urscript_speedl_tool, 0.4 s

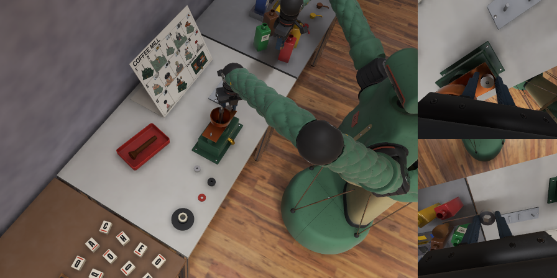R 358 1143 1160, 0 100 0, -51 0 -86, 33. L 136 1244 886, 0 100 0, 97 0 25, 36. Camera 1384, 4 86 51, 100 -4 0

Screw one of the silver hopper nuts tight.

speedl(in_tool([0.000, -0.001, 0.000, 0.00, 0.00, 0.00]), a=5) # right
rq_move(254) # right
speedl(in_tool([-0.001, 0.000, 0.000, 0.00, 0.00, 0.11]), a=5) # left
rq_move(255) # left
